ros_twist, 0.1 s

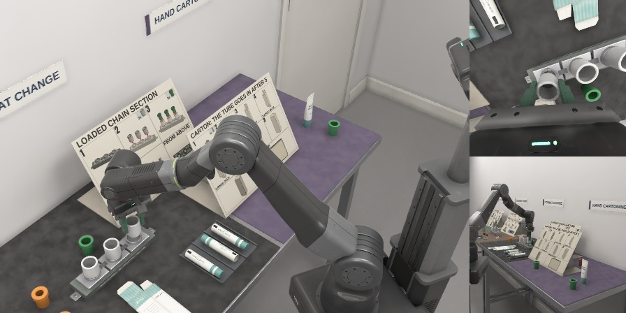R 536 -405 97, 0 0 -100, 96 28 0, 42. Base. Camera 669 663 1307, -28 -69 -67, -93 37 2

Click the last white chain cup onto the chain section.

twist: {linear: {x: 0.007, y: -0.007, z: -0.003}, angular: {x: 0.00, y: 0.00, z: 0.00}}
gripper: {position: 0.032}
cmd_vel: {linear: {x: 0.000, y: 0.000}, angular: {z: 0.00}}
